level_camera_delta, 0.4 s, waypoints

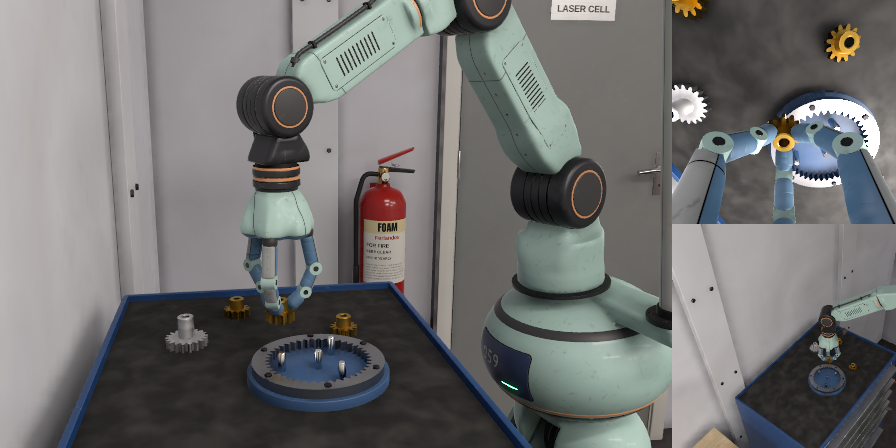R -74 285 824, 1 100 1, 77 0 -64, 16, tips 0 -17 146, 15 8 146, -13 7 146. Base. Camera 364, 0 22 98, 100 0 0

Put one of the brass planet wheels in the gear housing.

R557501429499491500485t500509496i489494494m512493493
